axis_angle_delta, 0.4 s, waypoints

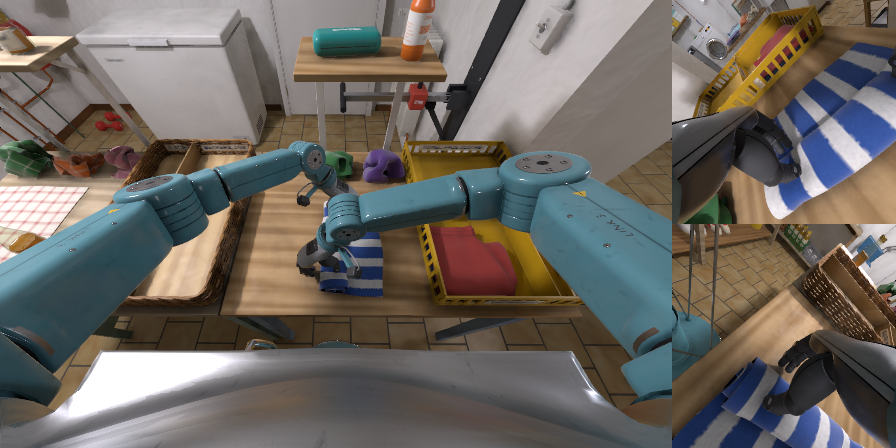R 337 32 34, 0 -26 -97, 1 97 -26, 49, tips 15 15 125, 21 79 126, 4 79 126. L 508 -16 35, 0 11 -99, 0 99 11, 27, tips 15 -26 124, 21 -68 125, 4 -68 125. Base. Head 0 57. Camera 127 0 581, 54 0 -84, 0 -100 0

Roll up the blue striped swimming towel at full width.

right position: 0.0 0.2 -0.9; rotation: -1.00 0.00 0.02 3.2; gripper: 5.7; thumb: 0.0 -0.4 0.0; index: 0.0 0.4 0.0; middle: 0.0 0.4 0.0
left position: -0.2 1.8 1.8; rotation: -1.00 0.02 0.00 9.2; gripper: 3.6; thumb: 0.0 0.6 0.0; index: 0.0 -0.6 0.0; middle: 0.0 -0.5 0.0
base: 0.0 0.0 0.0
